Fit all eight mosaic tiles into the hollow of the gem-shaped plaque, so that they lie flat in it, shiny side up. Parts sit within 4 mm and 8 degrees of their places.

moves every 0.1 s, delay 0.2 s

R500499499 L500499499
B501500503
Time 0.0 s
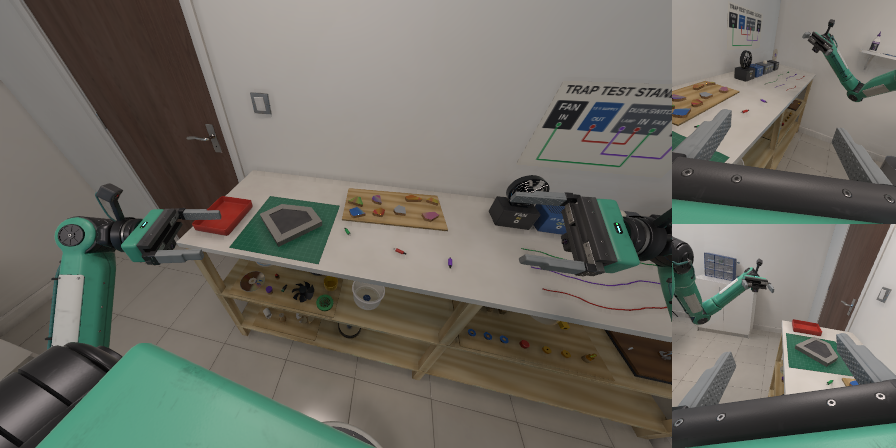C541 R578565323404507525521463590110e640619237 L436580335599507511512499401110e383640259 E519541

B504500511
B508500523
B512501534
B515501543
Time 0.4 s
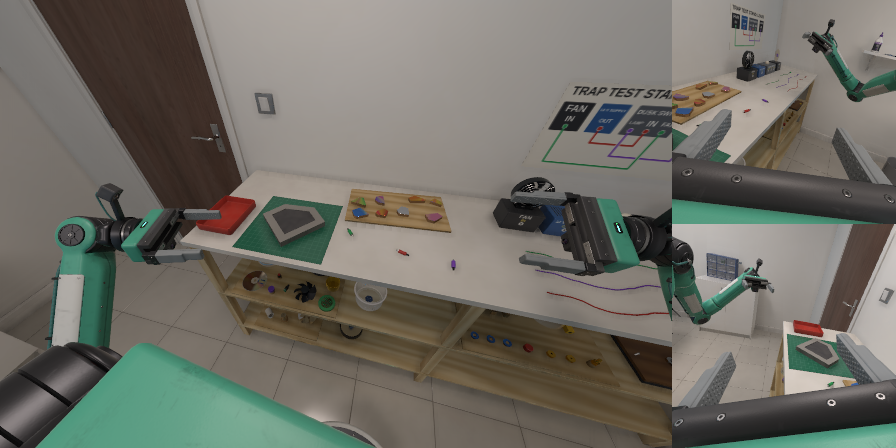C541 R578565323404507525521463590110e640619236 L436579335599507511512499401110e383640261 E519541

B518501552
B521501560
B524502567
B525502571
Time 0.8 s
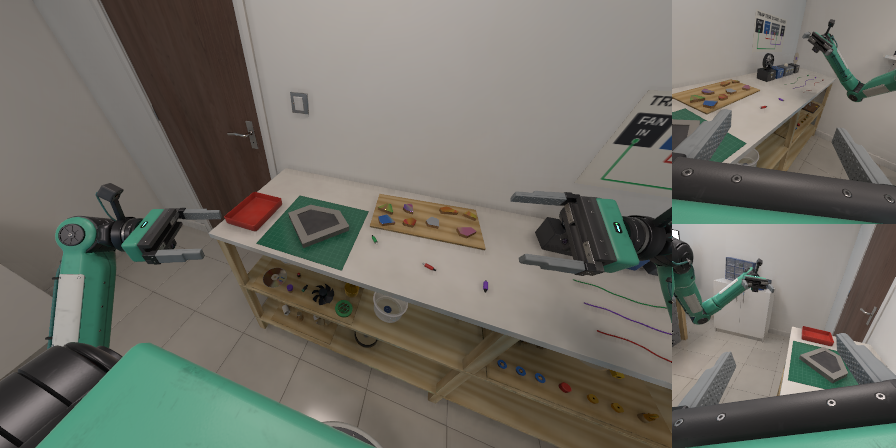C541 R578565323403507525521463590110e640619233 L436580335599507511512499401110e384640262 E519541

B527502576
B527503577
B527503577
B525502573
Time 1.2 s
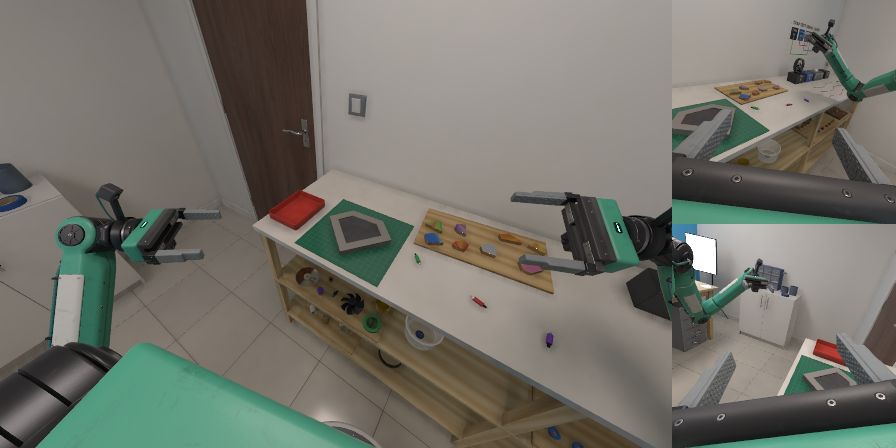C541 R578565323403507525521463591110e640619231 L436580335599507511512499401110e384640262 E519541

B524502571
B523502566
B521501560
B518501550
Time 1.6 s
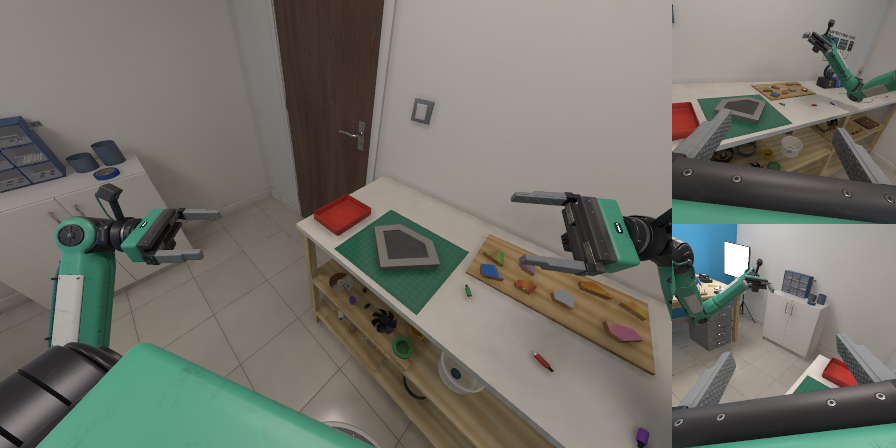C541 R578565323403507525521463591110e640619232 L436580335599507511512499401110e384640261 E519541

B515501542
B511501532
B507500520
B503500509
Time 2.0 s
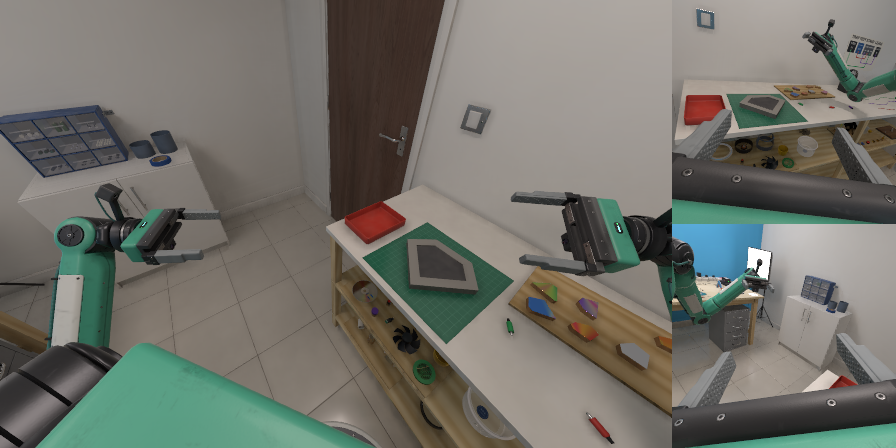C542 R578565323403507525521463591110e640619234 L436580334599507511512499401110e383640260 E519541

hold
hold
hold
hold
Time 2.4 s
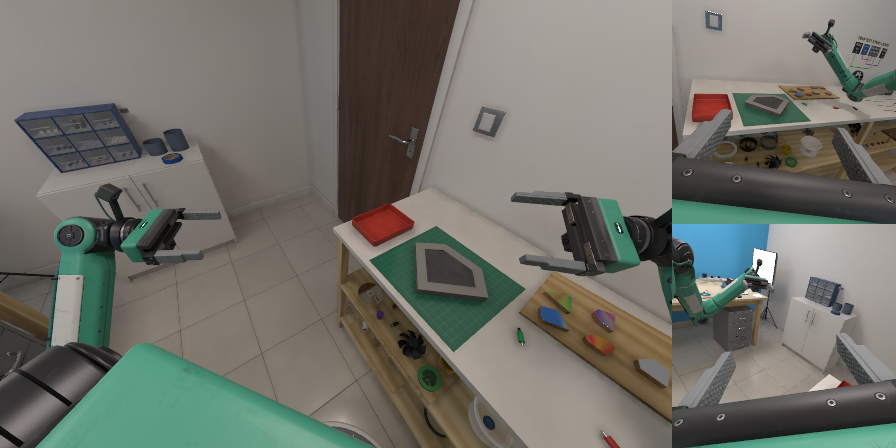C541 R578565323403507525521463590110e640619237 L436580335599507511512499401110e383640259 E519541

E495500
E476500
E446500
E413500
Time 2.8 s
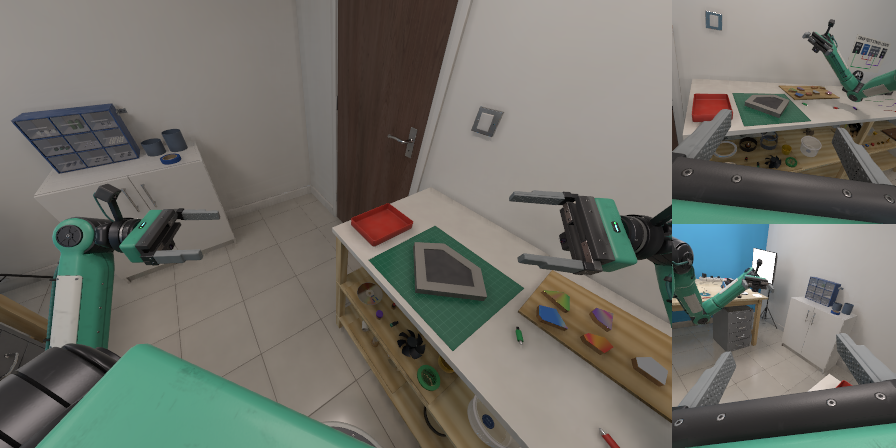C541 R577565324403507524520463591110e640619239 L435580334599507513513499401110e383640258 E518541

E385499
E368499
E366499
E378499
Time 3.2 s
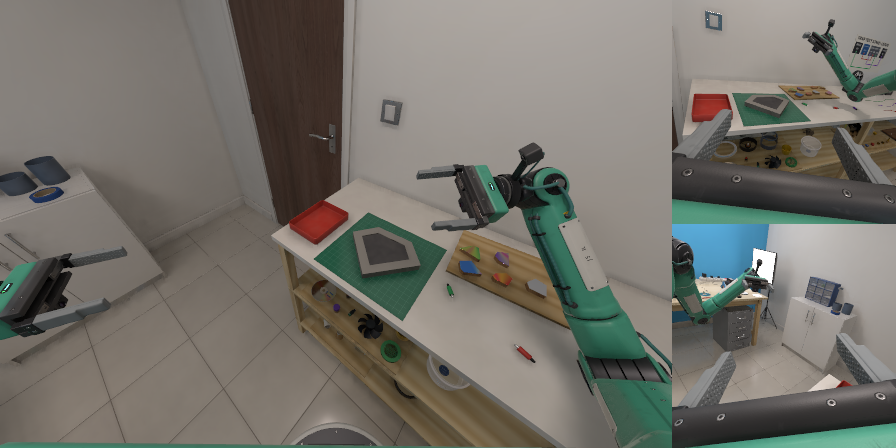C541 R536565345401507486484463591110e626619290 L400580301587507549549499413110e381640211 E496541

E403500
E437500
hold
hold
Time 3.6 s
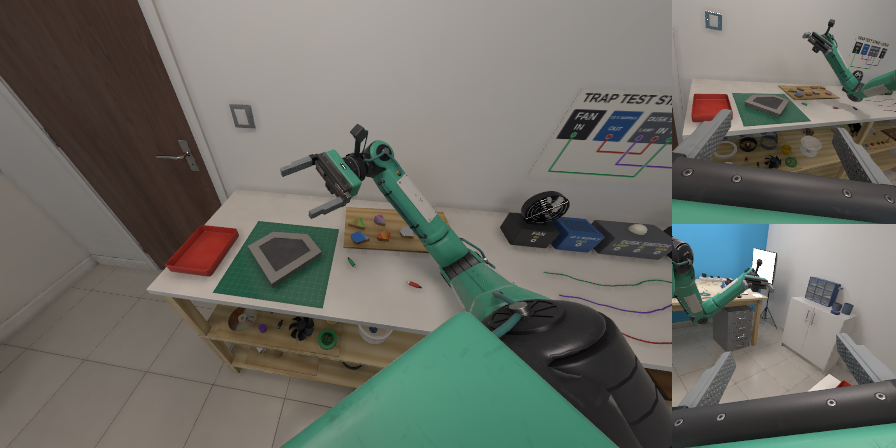C541 R474565347421507439441463572110e580619344 L378580242552507585586499448110e405640154 E467541

hold
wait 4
R501500499500500499500
R501501500501501497500
R500503502501502493500
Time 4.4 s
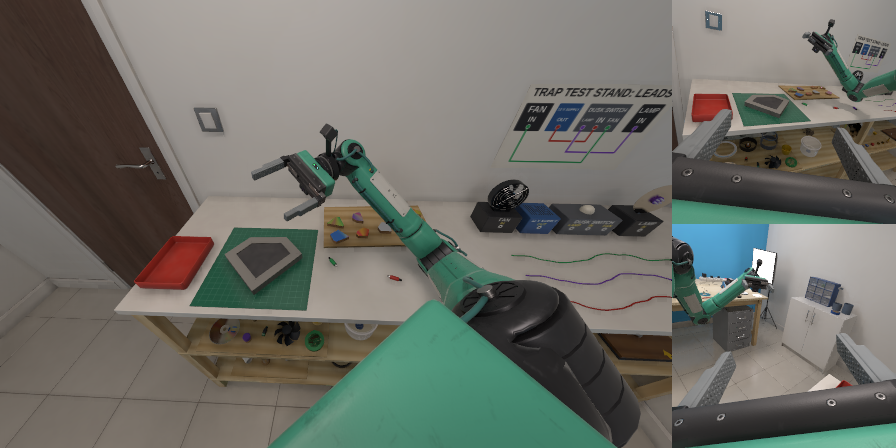C541 R466565345426507433436463567110e572619349 L378580233545507589589499455110e411640147 E463541

R500507504501503488500
R500510507502505484500
R503512512503508480500e516468514
R507515517503511476500e521462514
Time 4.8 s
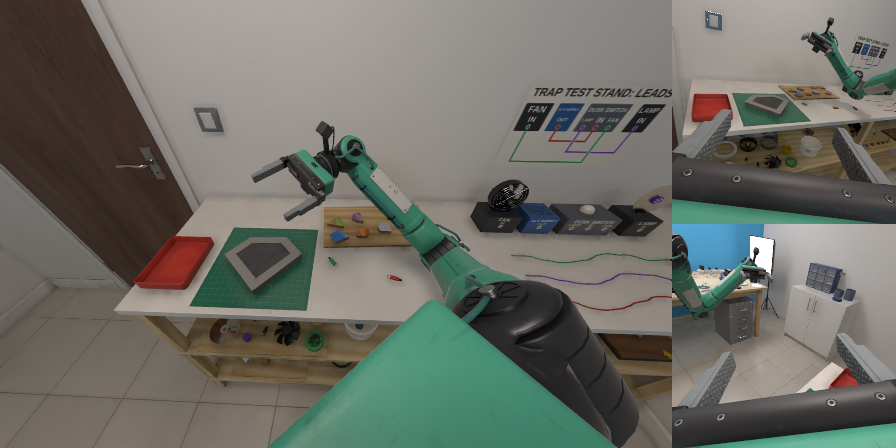C541 R466567346425517436434469569110e574615351 L378580233545507589589499455110e411640147 E463541

R512517523502515474500e524458512
R518517531502520473500e527456508
R527517538502525472500e532454503
R537515543502529473500e534453498
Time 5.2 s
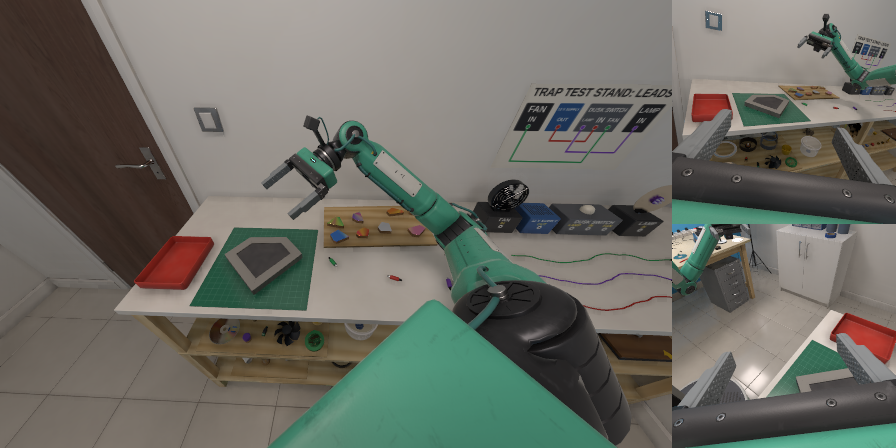C541 R468574354427545449439489579110e583599357 L378580233545507589589499455110e411640147 E463541

R547512548502533475500e536455492
R556508551502536478500e537458486
R565504550501539480500e538459481
R572501547501541483500e538466476
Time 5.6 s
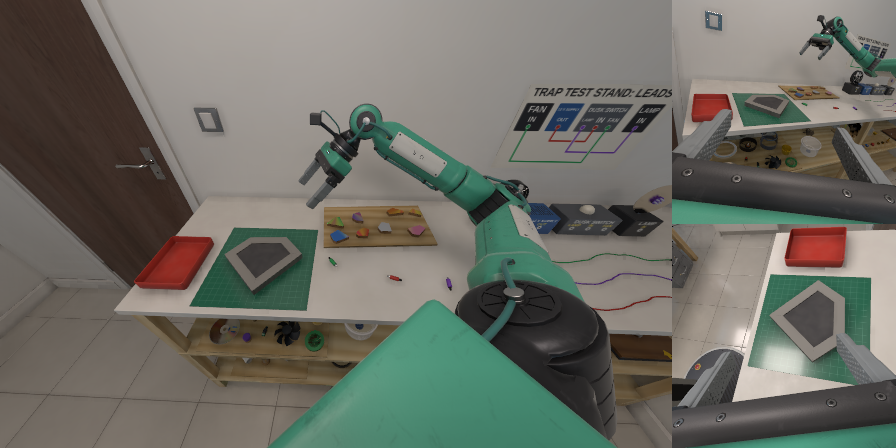C541 R483581373437575482478505597110e598578356 L378580233545507589589499455110e411640147 E463541

R577499542502541487500e537474472
R580499535502541490500e535479468
R579499528502539493500e532485467
R575499520502536495500e529489468
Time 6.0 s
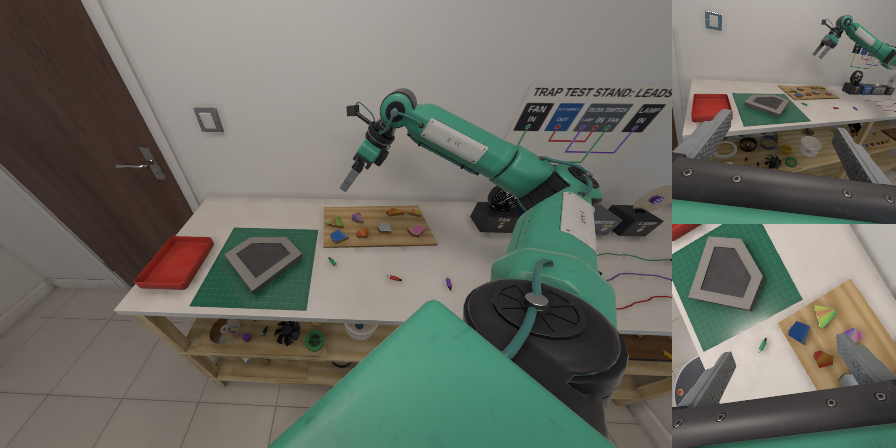C541 R514582395458589517540502592110e616563345 L378580233545507589589499455110e411640147 E463541

R568500514501532497500e523495470 Le498501500
R559500508501527499500e520498474
R548501504501523499500e515500479
R537503501501517499500e511502484
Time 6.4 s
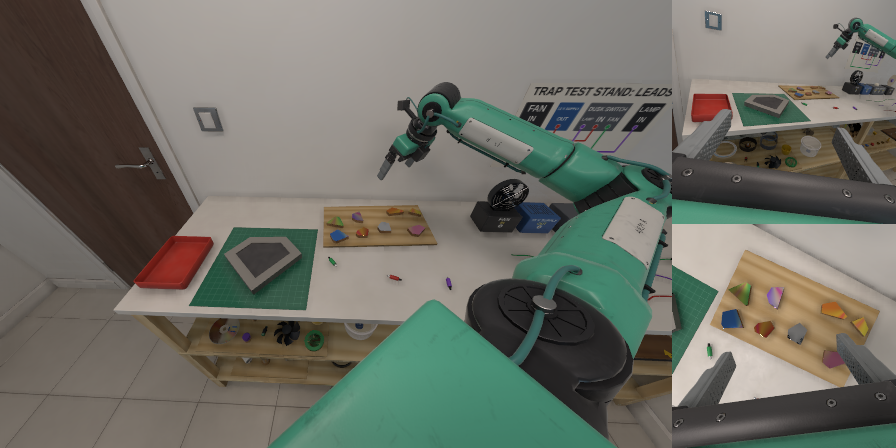C541 R547582406480591536583496556110e629557331 L378579233545507589589499455110e410640148 E463541

R524501500501511499500e507503489
R512500499501506500500
R504499499
hold
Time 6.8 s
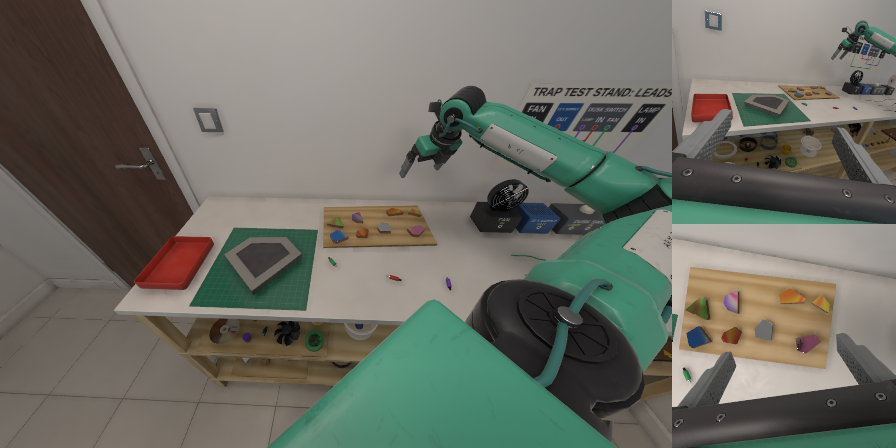C541 R564583407491591541595495531110e634558323 L377580233545507589589499455110e410640148 E463541

hold
hold
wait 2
R499498497
hold
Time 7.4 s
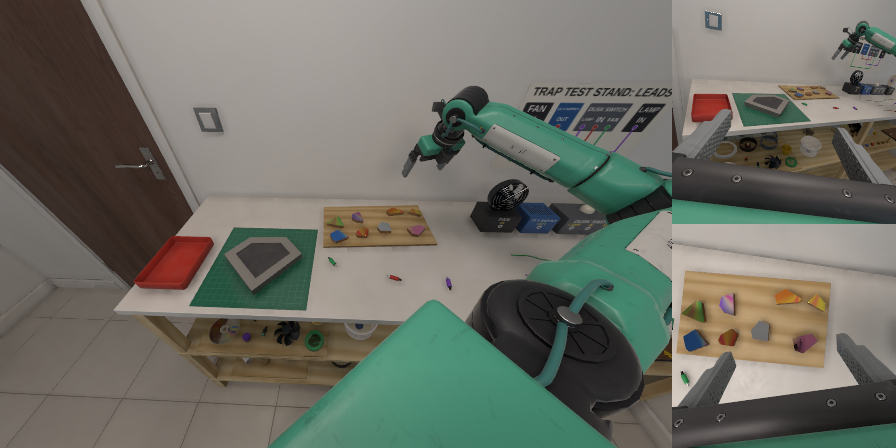C541 R566583407492591542595495530110e634558322 L377579233545507589589499455110e410640148 E463541

hold
hold
R499511506498507500500
R498523514496514501500
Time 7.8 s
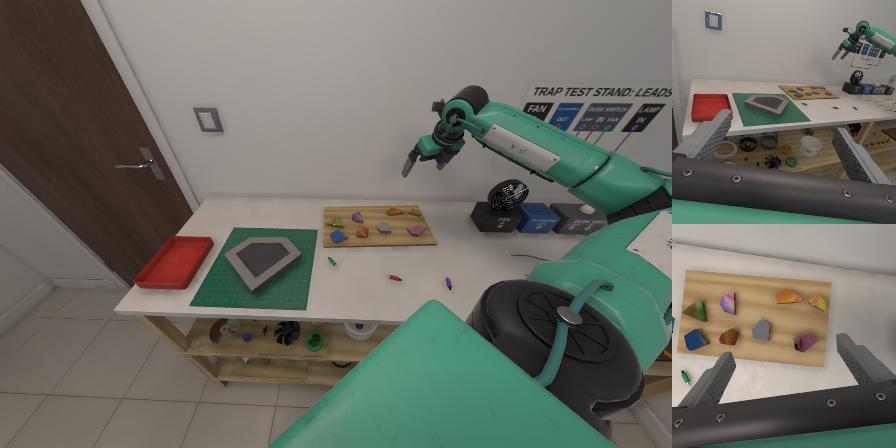C541 R565583407492591542595495530110e634558322 L378579233545507589589499455110e410640148 E463541

R496531521495522502500
R496534523495529502460
R497534522495532501460
R497531520496533500460
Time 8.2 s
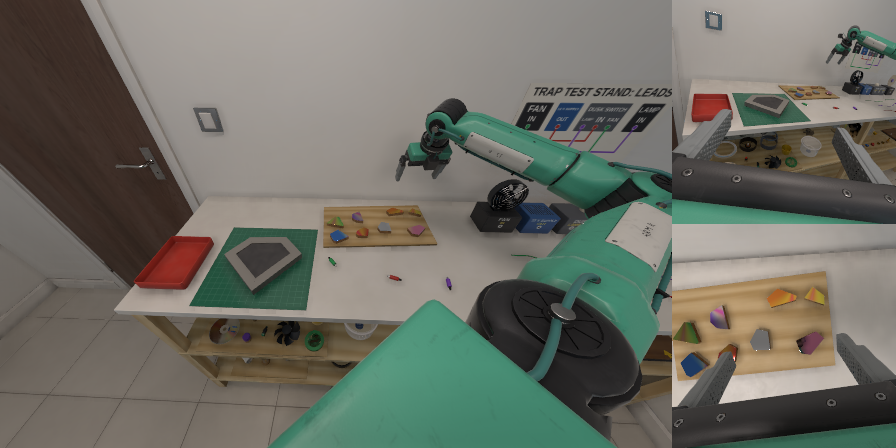C541 R564594414501593537600498504110e630558328 L377579233545507589589499455110e410640148 E463541

R497529520498534499464
R497528520499534499500
R497529519500534498500e472507527
R497529518502534497500
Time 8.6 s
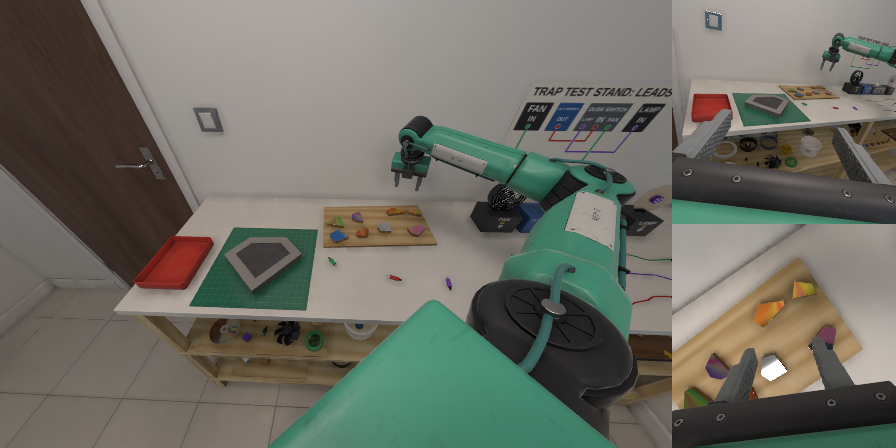C541 R562609424517595527589497454053e619561341 L378579233545507589589499455110e411640147 E463541

R496530519504533496500
R497533519504532495500
R497534517505530494500
R497534514506525495500
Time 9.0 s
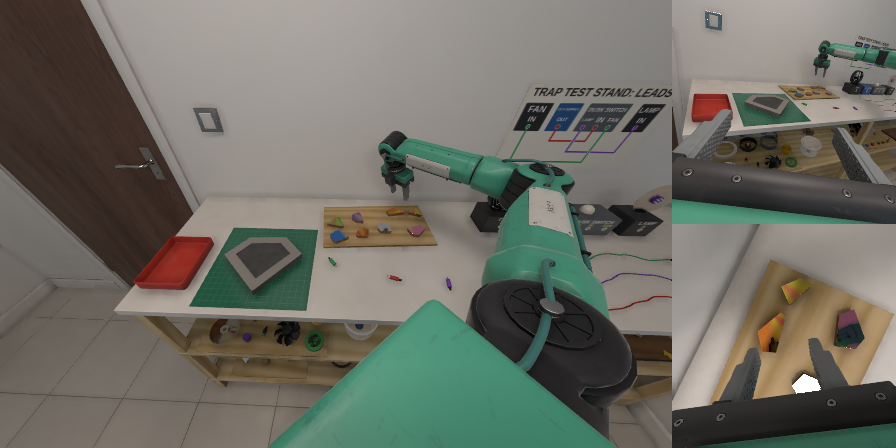C541 R561623433533593516554496416053e606566353 L378580233545507589589499455110e411640147 E463541

R499530509505517496500
R500523504503510498500
R500513500502505499500
hold
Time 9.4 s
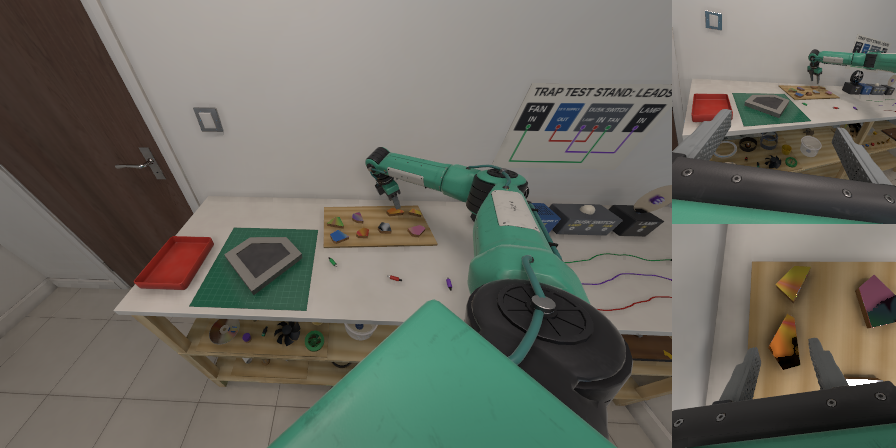C541 R560638439544589509523499403053e593572360 L378580233545507589589499455110e411640147 E463541

hold
hold
R502504501
R505509502
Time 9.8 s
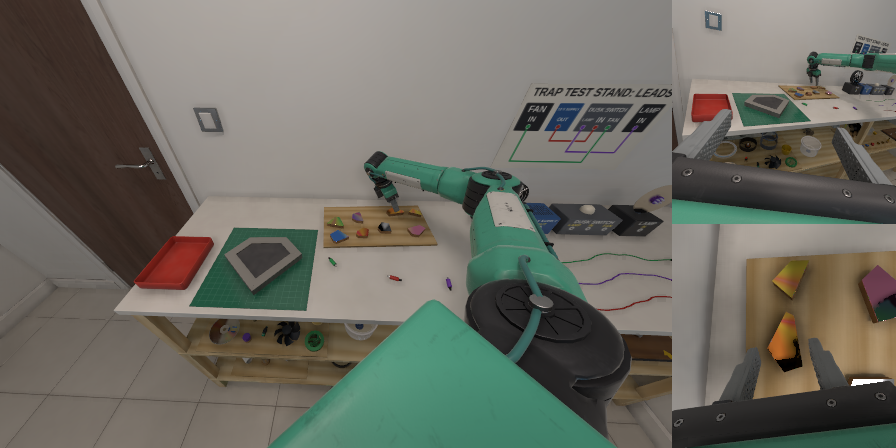C541 R560640439545589509520500402053e591574361 L378580233545507589589499455110e411640147 E463541

R504511502500499500500
R503510501
R502508500
R500505499
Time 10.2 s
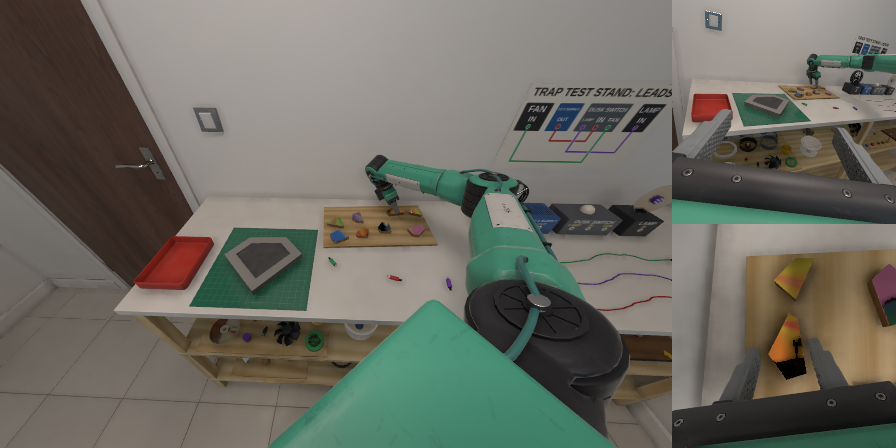C541 R561644440545589509521500402053e590575361 L378580233545507589589499455110e411640147 E463541

R500502499
R500500499
hold
R500498499500500500475
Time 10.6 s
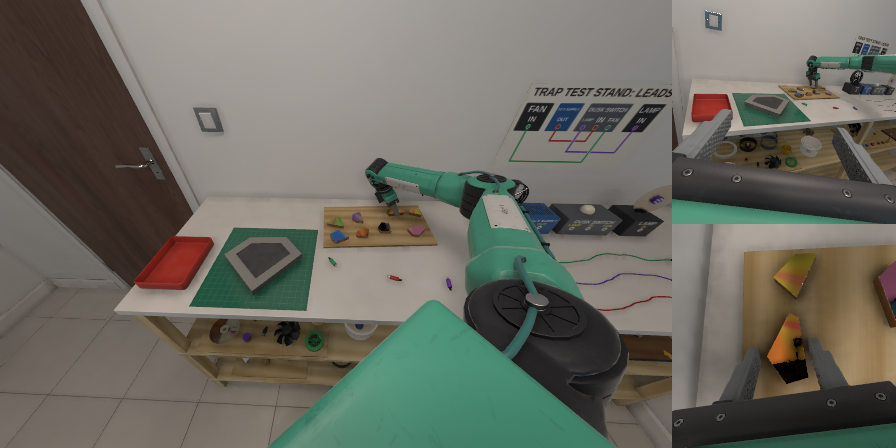C541 R562647440545589509521500402053e590576361 L378580233545507589589499455110e411640147 E463541

hold
hold
hold
hold
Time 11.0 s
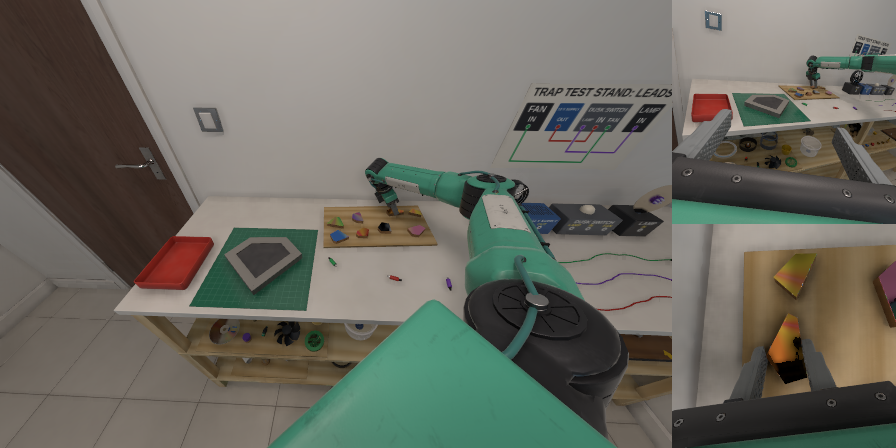C541 R562647440545589509521500402038e590576361 L378580233545507589589499455110e411640147 E463541

hold
R496486497500498502500
R490473493500494504500
R476469485503488509500
R463473479506482514500e528486486
R457478476509478516500e530488483
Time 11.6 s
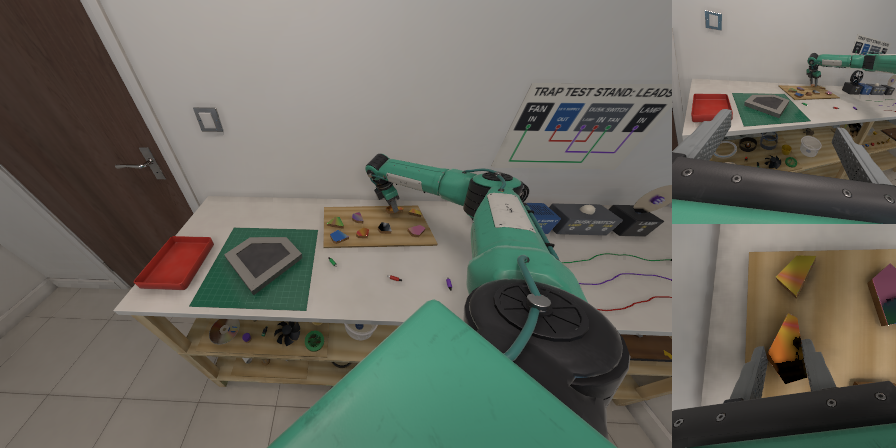C541 R560641439542590511525500403038e593574360 L378580233545507589589499455110e411640147 E463541

R456483476510476516500e526491484
R454486475509474513500
R453487474508473509500
R452491474506472503500
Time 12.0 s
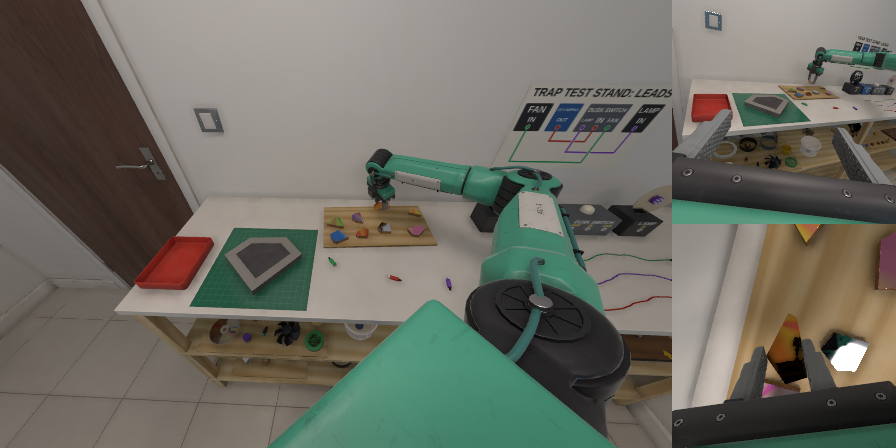C541 R542631430514594532552520417038e605569353 L378580233545507589589499455110e411640147 E463541

R451494474503472498500
R451496474502471494500
R452496474501471492500e478503515
R453497474501472492500e475502516
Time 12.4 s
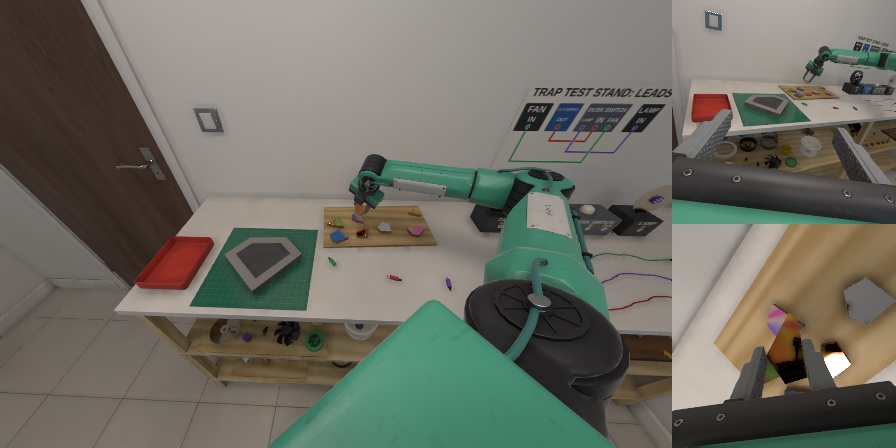C541 R520627418493591541580530448038e606569352 L378580233545507589589499455110e411640148 E463541

R452498474502472493500
R452500473502472493500
R453501473502473493500
R451502473502473493500
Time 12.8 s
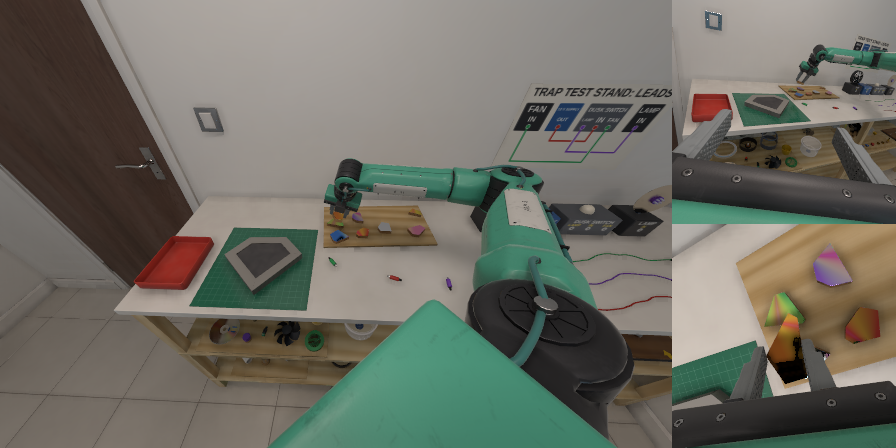C541 R499626406486591539597520489038e596570359 L378580233545507589589499455110e411640147 E463541

R451505473502474493500e461504515
R449508472503475495500e458503514
R450510473504476497500
R452512473505479498500
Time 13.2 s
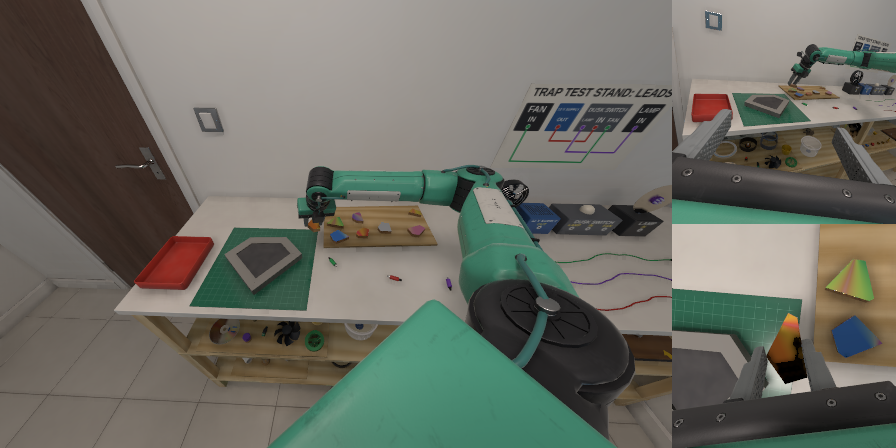C541 R478628394481592534595508530038e580573365 L378580233545507589589499455110e411640147 E463541

R458514476506484500500
R471516483505489501500
R484516491503494501500
R494510495501497501500
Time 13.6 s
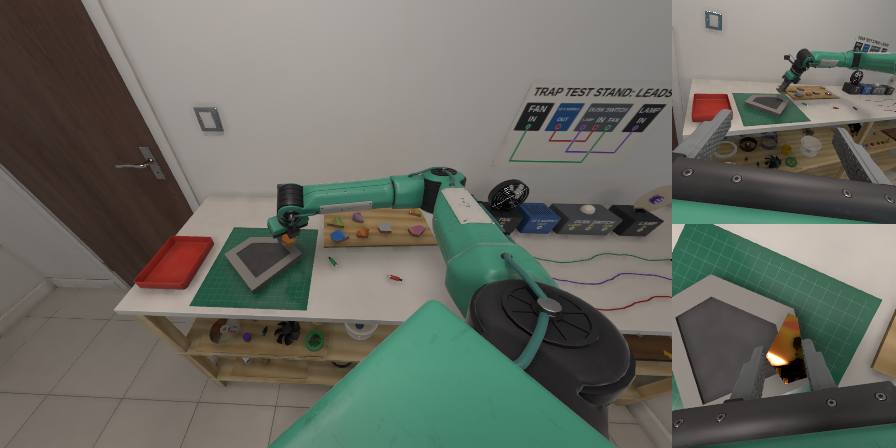C541 R456633383474590534581501559038e564577369 L378579233545507589589499455110e411640147 E463541

hold
hold
hold
hold
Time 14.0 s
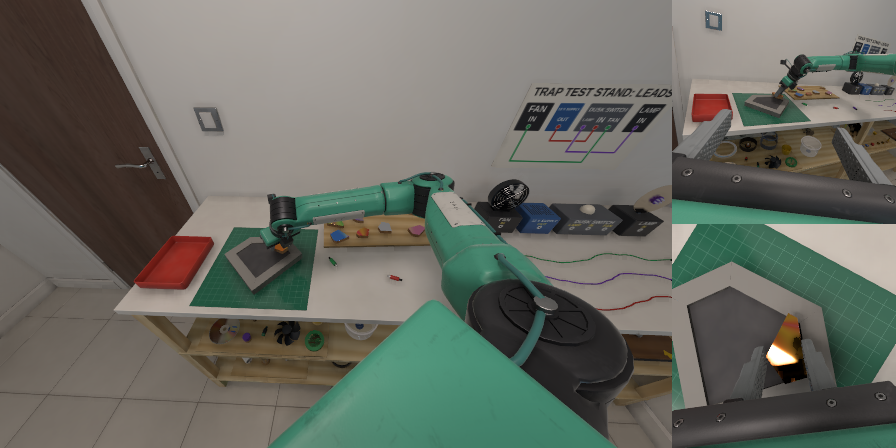C541 R452638380471589535577500564038e560579369 L378579233545507589589499455110e411640147 E463541

hold
R501500500
R502500501
hold
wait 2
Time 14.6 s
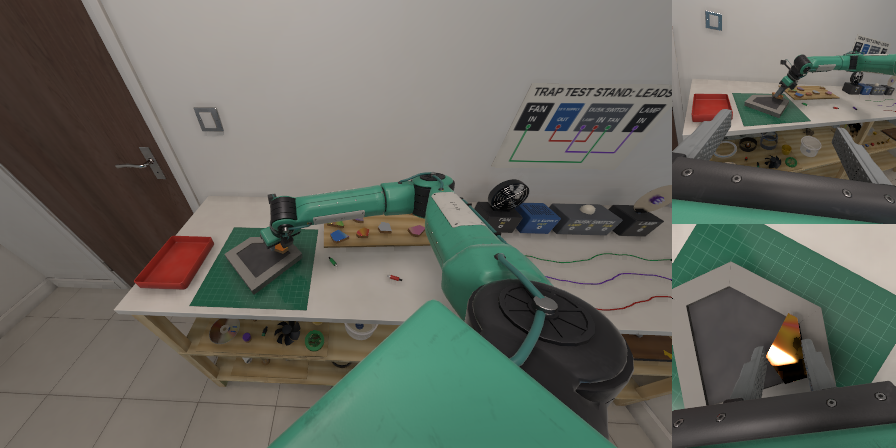C541 R452638381471589535577500564038e561579369 L378579233545507589589499455110e411640147 E463541

R501500498
R500501496
R500502496500499500500
R501504497
R501505499
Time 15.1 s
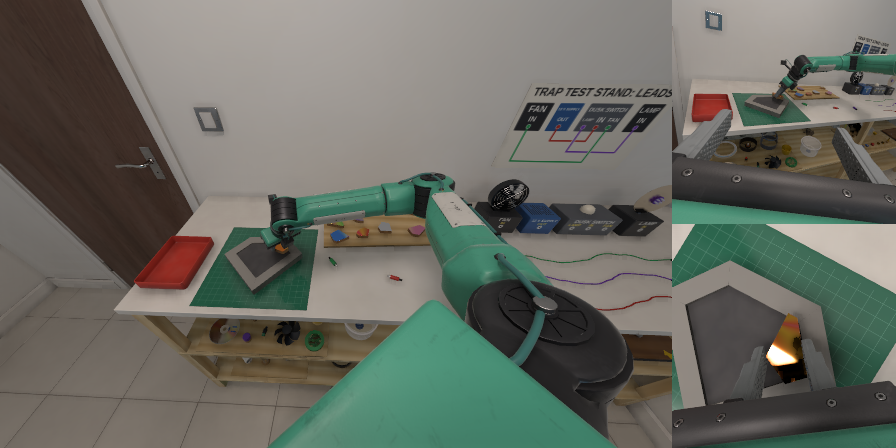C541 R452639380471589535577500564038e560580369 L378579233545507589589499455110e411640147 E463541

R501505500
R501504499
R501504499
R502503500
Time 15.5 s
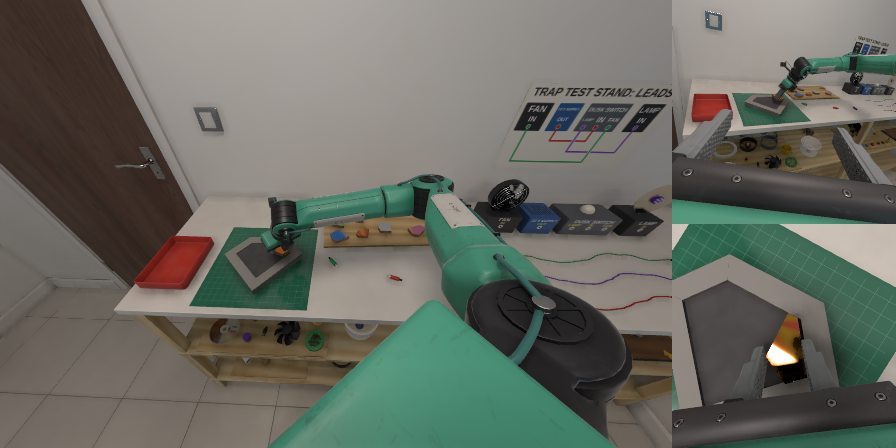C541 R452641380471589534577500564038e560581369 L378579233545507589589499455110e411640147 E463541

R503502501
R504501501
R503501500
R502501499
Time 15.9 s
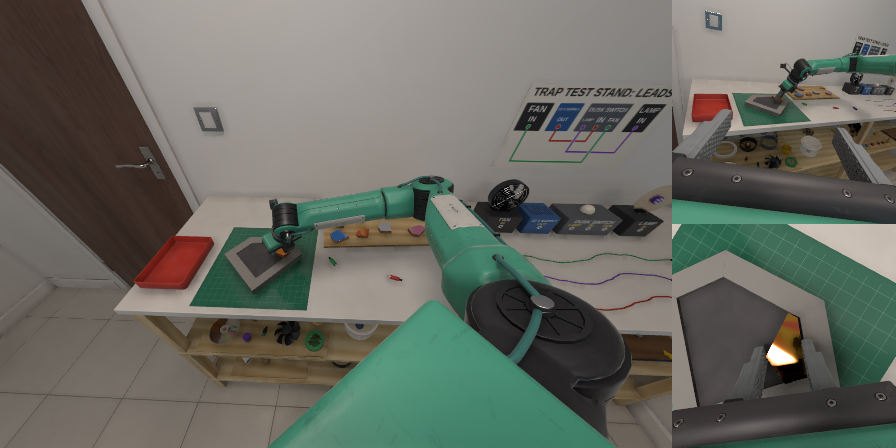C541 R453643380471589534577500564038e561582368 L378579233545507589589499455110e411640147 E463541

hold
hold
R501500499500500500514
R501499499500500500507
hold
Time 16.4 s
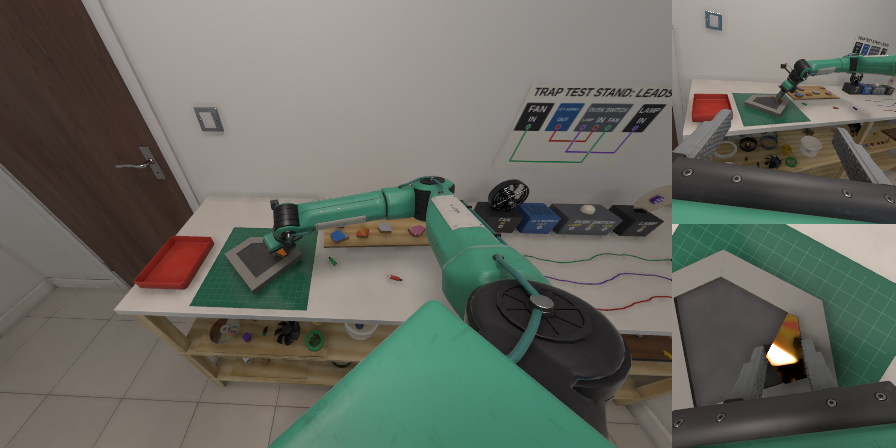C541 R453643380470589535576500564038e561582368 L378580233545507589589499455110e411640147 E463541

hold
hold
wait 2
R501491500
R502483500e500489502
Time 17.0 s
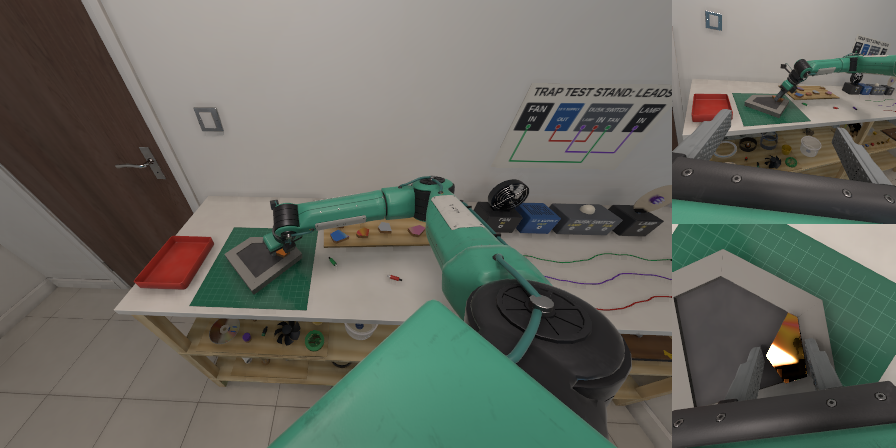C541 R453643380471589535576500564045e561582368 L378579233545507589589499455110e411640147 E463541

R509478501
R519476503500500499500
R537477508500500498500
R553480512499500497500
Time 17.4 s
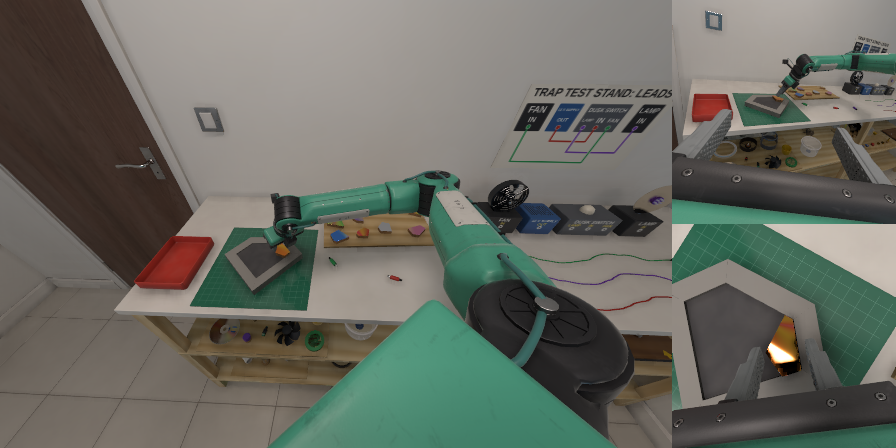C541 R456636380471589535577500564045e563578369 L378580233545507589589499455110e412640147 E463541

R562484513499500495500
R563486513501500493533
R562490513502500492500e545485482
R564493514502500491500e542485480
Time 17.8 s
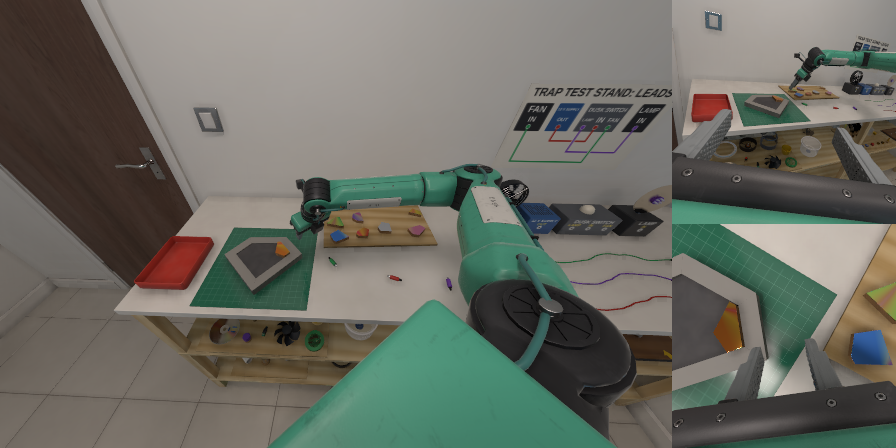C541 R478628386476591535576495564045e582572365 L378580233545507589589499455110e411640147 E463541

R564496514502500492500
R564498513502500493500
R564498514501500493500
R563500514501500494500
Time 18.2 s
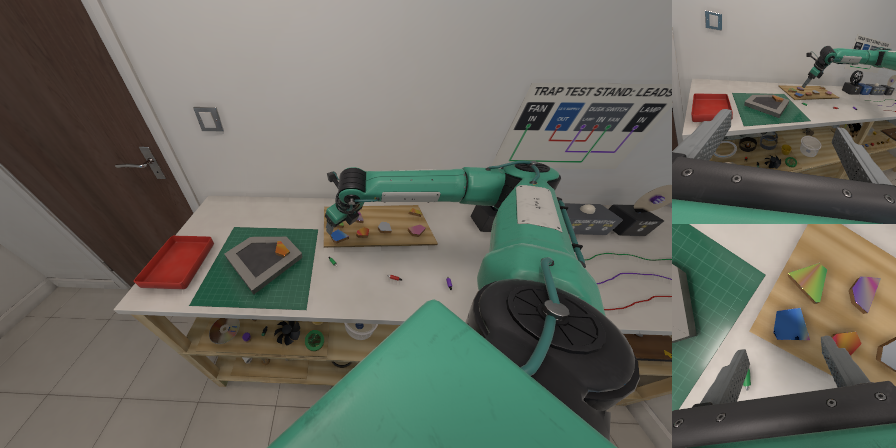C541 R506625392487592538575484564078e602566355 L378579233545507589589499455110e411640147 E463541

R563501513501500494500
R563502513
R560505513499498501500
R560508512498497505500
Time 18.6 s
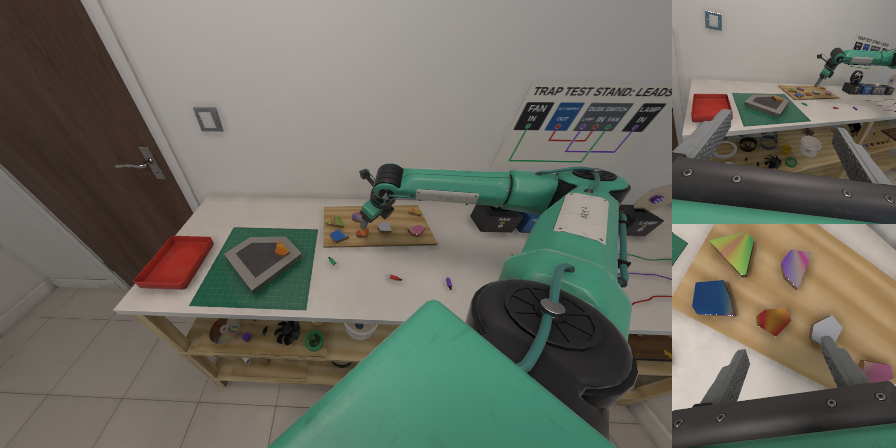C541 R534625399495592539573477564078e619562342 L378579233545507589589499455110e410640147 E463541

R558509512497497510500
R555511511496497513500
R552513511497497512500e515496474
R545514510498497510500
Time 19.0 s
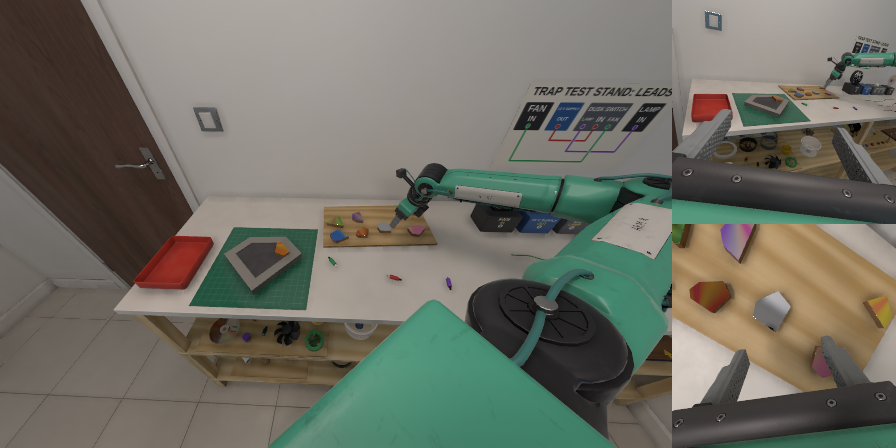C541 R560630405483592534572488568078e632557325 L378579233545507589589499455110e410640148 E463541

R532516507499498507500
R519517503
R507510500
R501502499
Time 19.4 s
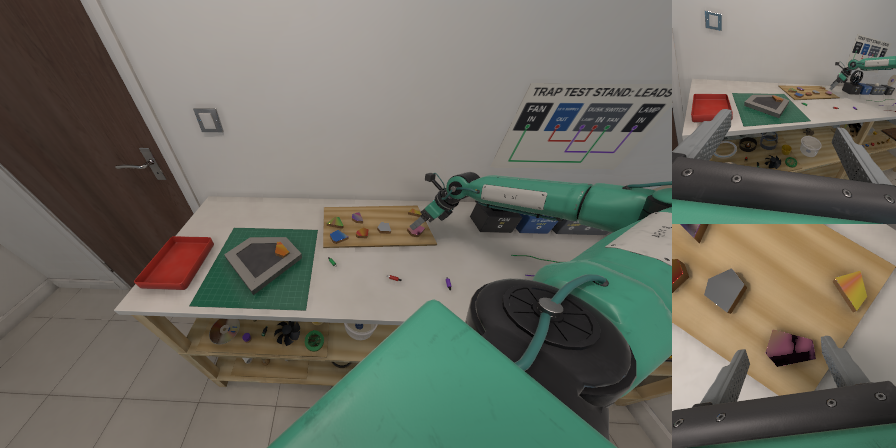C541 R577637409470590530571500571078e637556316 L377580233545507589589499455110e410640148 E463541

R500499498500500500500
hold
hold
hold
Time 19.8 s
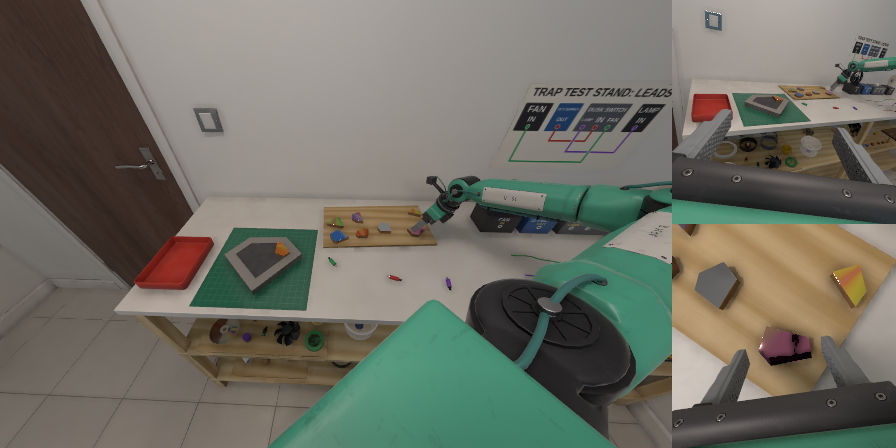C541 R578639409470590530570500571078e637556317 L377580233545507589589499455110e410640148 E463541

hold
R499498499
R498498499
hold
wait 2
